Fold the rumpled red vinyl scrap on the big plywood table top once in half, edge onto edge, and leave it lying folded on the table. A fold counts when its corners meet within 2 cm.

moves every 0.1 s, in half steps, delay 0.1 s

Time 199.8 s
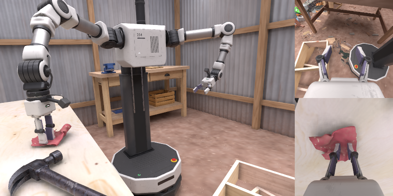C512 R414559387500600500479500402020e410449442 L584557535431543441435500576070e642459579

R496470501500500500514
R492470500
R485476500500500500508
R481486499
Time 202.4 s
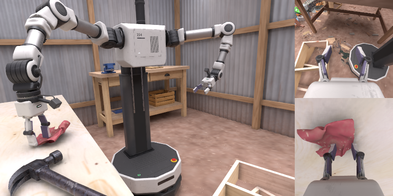C512 R408559387501600504479504402044e408451442 L584557535431543441435500576070e642459579

R498510501
R496512501
R496512501
R496514501
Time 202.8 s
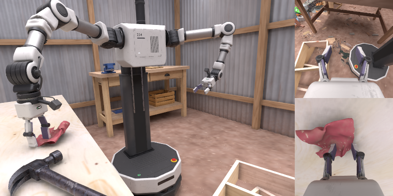C512 R408560387501600503479504402045e409452442 L584557535431543441435500576070e642459579

R497514503502500499491
R497514503502500499490
R497514503502500499490
hold
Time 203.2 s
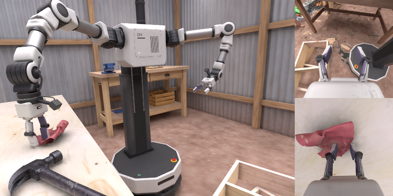C512 R408560387501600503479503402036e409453442 L584557535431543441435500576070e642459579

R497516503502500499496
hold
hold
hold
R497516503502500499492
